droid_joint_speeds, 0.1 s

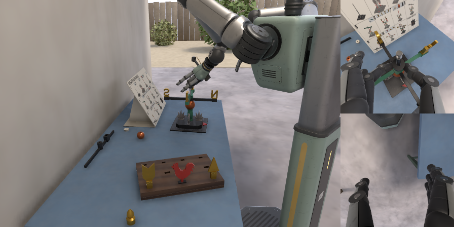R joints 133 62 -131 115 -81 17 97, 459 -372 273, 0 0 -100, 76 65 0, 126, tips 0 -75 145, 23 74 147, 0 74 147, -23 74 147. L joints 123 6 -127 129 -68 -29 -60, 526 77 244, 68 6 -73, 3 -100 -5, 18, tips 0 22 144, 23 -79 145, 0 -14 144, -23 -78 145. Torso joints 727. Base. Camera -440 1050 609, 71 -60 -36, -65 -76 -2

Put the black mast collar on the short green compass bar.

[0.00, 0.00, 0.00, 0.00, 0.00, 0.00, 0.00, 0.00, 0.000, 0.000, 0.000, 0.000, 0.000, 0.000, 0.000, 0.000, 0.000, 0.000, 0.000, 0.000, -0.06, -0.06, -0.02, -0.03, -0.01, -0.04, 0.05, 0.97, 0.000, 0.000, 0.000, 0.000, 0.000, 0.000, 0.000, 0.000, 0.000, 0.000, 0.000, 0.000, 0.000, 0.000, 0.000, 0.00]
